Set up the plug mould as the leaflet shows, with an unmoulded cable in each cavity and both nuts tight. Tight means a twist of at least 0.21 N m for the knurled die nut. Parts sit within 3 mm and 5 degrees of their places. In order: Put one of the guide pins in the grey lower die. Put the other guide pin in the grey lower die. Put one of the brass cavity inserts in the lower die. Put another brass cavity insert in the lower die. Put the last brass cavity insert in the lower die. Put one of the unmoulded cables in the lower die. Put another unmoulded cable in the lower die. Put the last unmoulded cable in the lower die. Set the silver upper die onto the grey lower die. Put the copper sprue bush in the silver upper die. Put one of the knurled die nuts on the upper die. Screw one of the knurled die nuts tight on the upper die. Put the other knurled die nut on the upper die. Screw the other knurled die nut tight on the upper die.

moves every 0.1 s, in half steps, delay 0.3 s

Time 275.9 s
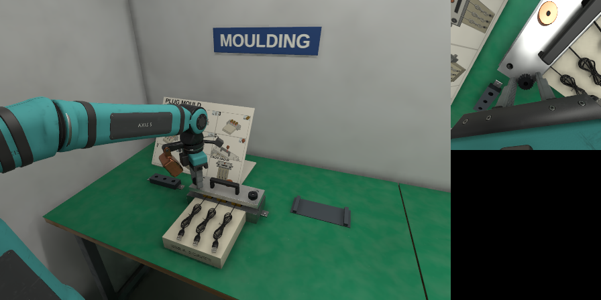C529 R470627424500600500552500414040

hold
hold
hold
hold
R499498499500500500460
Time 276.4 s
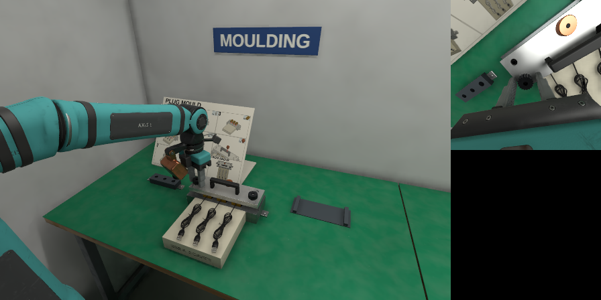C529 R470627424500600500570500429040

hold
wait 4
R500498497500512500500
R500498497500526500500
R501498499500552500500
R501498499500580500500
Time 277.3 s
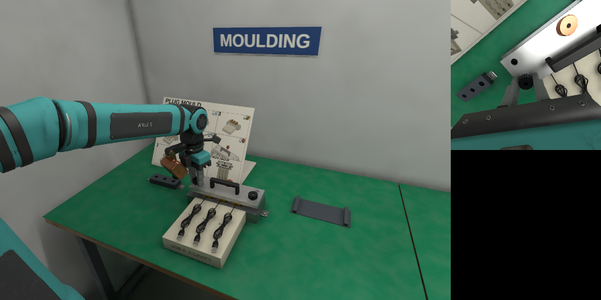C529 R470627424500600500570500429028

R501498498500608500500
R500498500501628498500
R500498500500638500500
R500498498502644500500
R500498498502646500500
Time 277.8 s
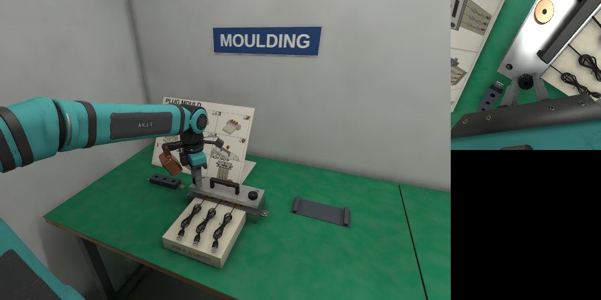C529 R470627424500600500533500405028

R500498498502646500500
R500498500502648499500
R500498500502646499500
R500498500502646499500
R500498500501646498500
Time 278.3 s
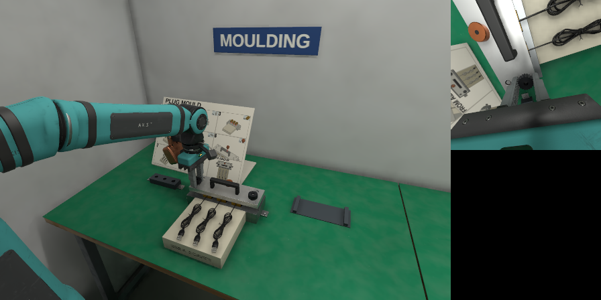C529 R470627424500600500434500425028

R500498500501648498500
R500498500502648499500
R500498500502646498500
R500498500502646500500
R500498500502646499500
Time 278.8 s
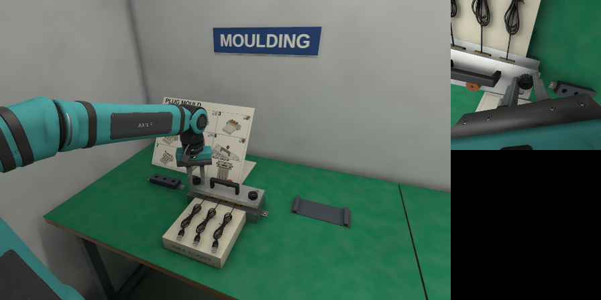C529 R470627424500600500400500503028

R500498500502646499500
R502498499502646499500
R501498498501648498500
R501498498501648498500
R501498498500648500500
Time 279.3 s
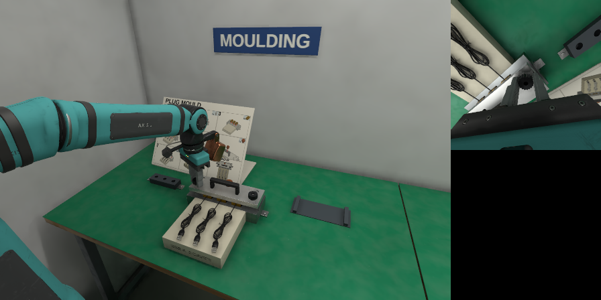C529 R470627424500600500446500584028

R500498498500646500500
R500498498500646500500
R499498498500646500500
R499498498500646500500
R502498499500646500500
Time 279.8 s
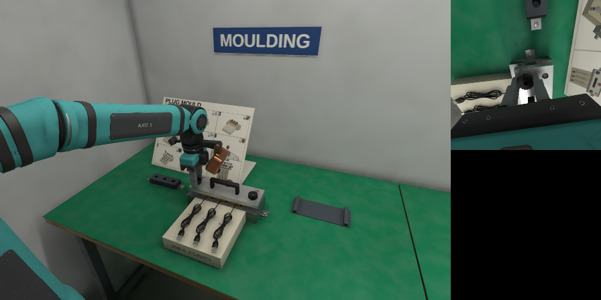C529 R470627424500600500540500591028

R501498498500644500500
R501498498500636500500
R501498498500622500500
R500498498502596500500
R500498498502568500500
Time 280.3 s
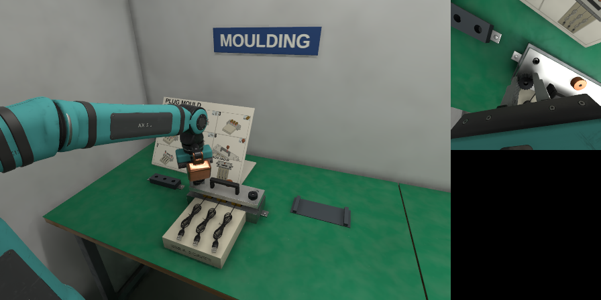C529 R470627424500600500598500519028

R500498498502540500500
hold
R499498498500508500500
hold
hold
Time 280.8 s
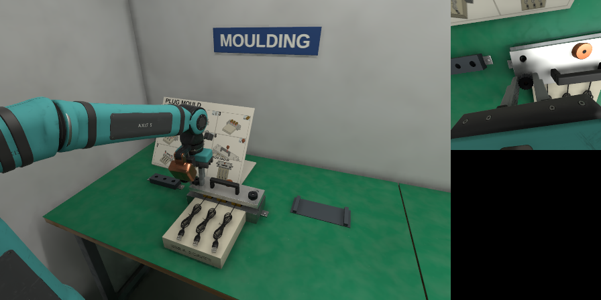C529 R470627424500600500594500465028

hold
R499498498500500500515
R499498498500500500512
hold
hold
hold
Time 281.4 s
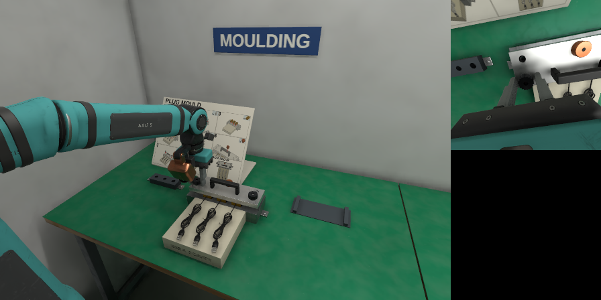C529 R470627424500600500593500463040

hold
R499498498500490500500
R499498498500474500500
R499498498500448500500
R500496500500420500500
R500496500500394500500
R500498498500374498500
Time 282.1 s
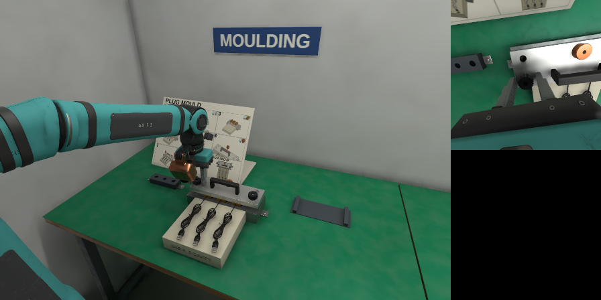C529 R470627424500600500596500474040

R500498498500362498500
R498498498500356498500
R499498497500354500500
R498498499500354500500
R499498499500354500500
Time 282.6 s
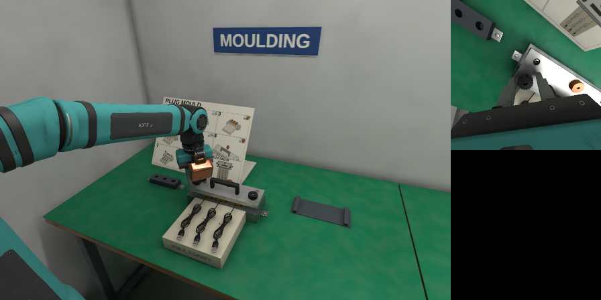C529 R470627424500600500591500542040

R499498498500354500500
R499498498500354500500
R499498498500354500500
R500498498500352498500
R500498498500352498500
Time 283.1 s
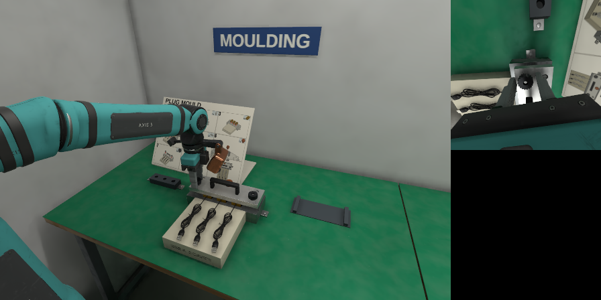C529 R470627424500600500506500600040

R499498497500354500500
R499498497500354500500
R500498497500354500500
R499498498500354500500
R499496498500354500500
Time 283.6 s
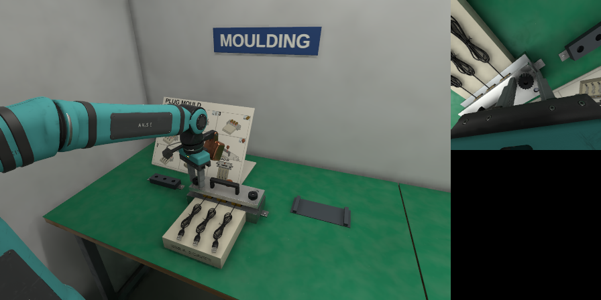C529 R470627424501600500427501568040

R499498498500354500500
R500498498500354500500
R498498498500354500500
R499498497500352500500
R498498499500352500500
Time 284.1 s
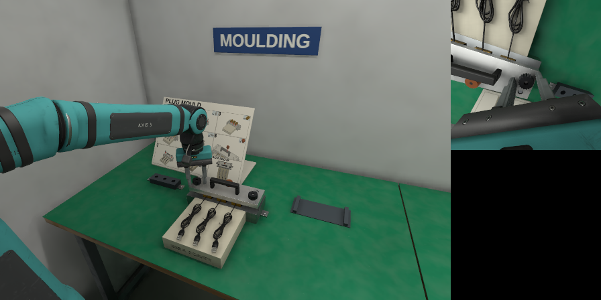C529 R470627424501600500403501478040

R498498499498354499500
R499498498497354500500
R499498498497354499500
R499498498498356501500
R500498498500364500500
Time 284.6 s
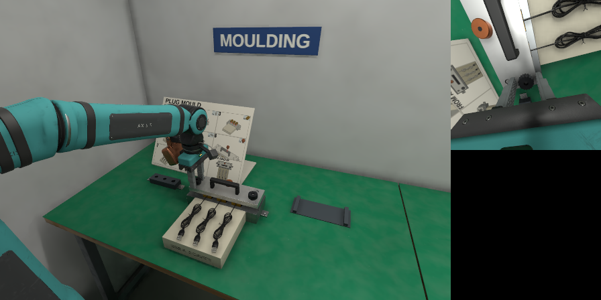C529 R470627424501600501464501407040

R500498498500378500500
R498498499500404500500
R498498499500432500500
R498498499500460500500
hold
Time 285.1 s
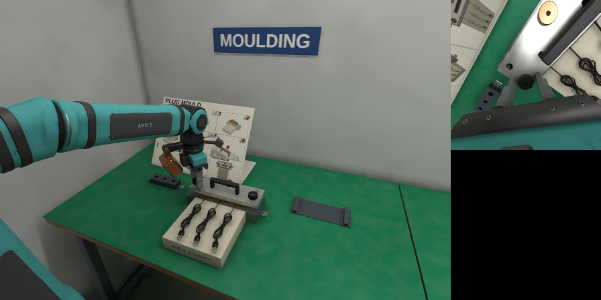C529 R470627424500600501557500418040

hold
hold
hold
hold
R499498499500500500460
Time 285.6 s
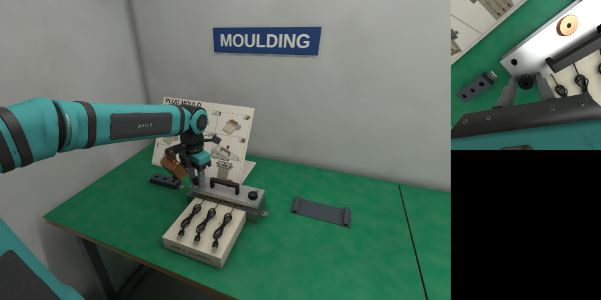C529 R470627424500600501570500429040

hold
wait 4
R500498497500512500500
R500498497500526500500
R501498499500554500500
R499498499500580500500
